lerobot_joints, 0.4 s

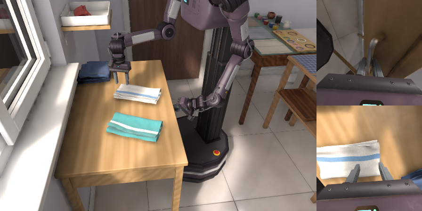R joints 17 -9 0 74 -69 -93 18, 484 -73 835, 0 9 -100, 81 -59 -6, 53. L joints -33 -8 18 72 -54 -4 64, 233 76 677, 55 -63 -54, 59 -16 79, 17. Torso joints 824. Base. Camera 707 1032 1577, -29 -72 -64, -93 37 0
{"right_j1.pos": 16.9, "right_j2.pos": -8.7, "right_j3.pos": -0.5, "right_j4.pos": 74.2, "right_j5.pos": -69.0, "right_j6.pos": -93.2, "right_j7.pos": 18.1, "right_grip.pos": 48, "left_j1.pos": -32.8, "left_j2.pos": -8.3, "left_j3.pos": 18.2, "left_j4.pos": 71.8, "left_j5.pos": -54.5, "left_j6.pos": -3.8, "left_j7.pos": 63.6, "left_grip.pos": 15, "t1.pos": 823.6, "forward.pos": 0.0, "left.pos": 0.0, "turn_left.pos": 0.0}

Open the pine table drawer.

{"right_j1.pos": 16.9, "right_j2.pos": -8.7, "right_j3.pos": -0.5, "right_j4.pos": 74.2, "right_j5.pos": -69.0, "right_j6.pos": -93.2, "right_j7.pos": 18.1, "right_grip.pos": 48, "left_j1.pos": -32.9, "left_j2.pos": -8.3, "left_j3.pos": 18.3, "left_j4.pos": 71.8, "left_j5.pos": -54.5, "left_j6.pos": -3.8, "left_j7.pos": 63.6, "left_grip.pos": 0, "t1.pos": 823.6, "forward.pos": 0.0, "left.pos": 0.2, "turn_left.pos": 0.0}
